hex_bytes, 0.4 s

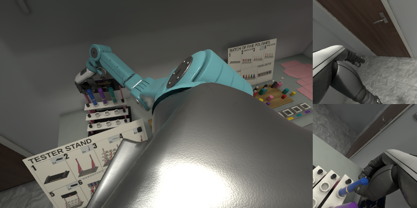R -333 511 518, -3 100 3, -98 -3 -18, 11, tips 16 33 124, 21 61 125, 4 59 125. L -475 198 -163, 0 100 0, 95 0 -32, 96, tips 15 12 123, 21 -106 124, 4 -106 125. Base. Head -71 50. Camera 750, 0 76 65, 100 0 0

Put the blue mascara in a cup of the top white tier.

7F47FB848800800800FFF7FB7C9825807827815800800800800800800800800800000800800800800800800800800800800800800800800
